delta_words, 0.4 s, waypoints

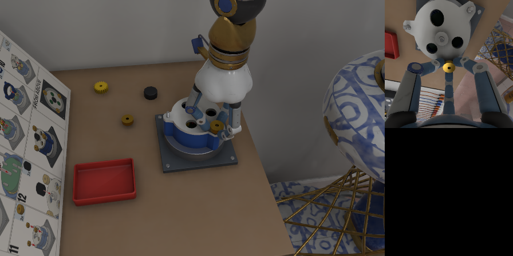R 68 467 418, 0 100 -1, 100 0 -4, 22, tips 0 -19 147, 17 9 147, -17 10 147. Base. Camera 565, 4 75 66, 100 -5 0

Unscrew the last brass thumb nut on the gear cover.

R right 1 ccw 25 close 17t500511495i485493492m513491492 B500500500
